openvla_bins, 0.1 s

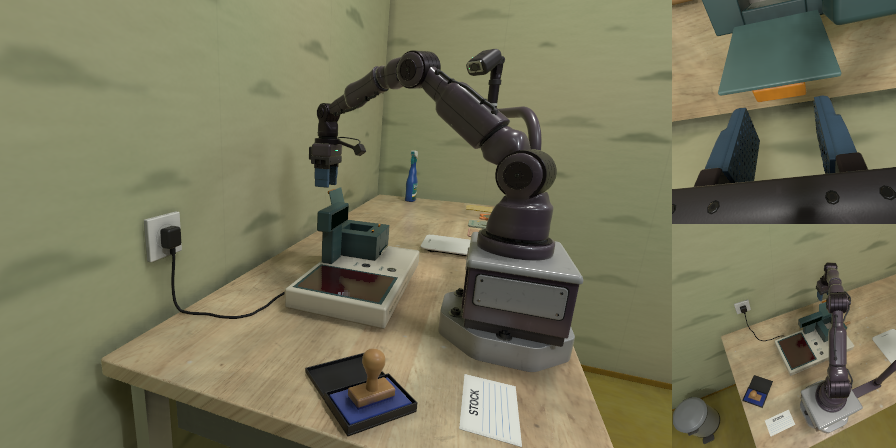R -28 -118 1071, -4 97 25, -36 22 -91, 48. Camera 386, 4 -97 -25

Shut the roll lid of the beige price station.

128 130 128 128 128 128 129
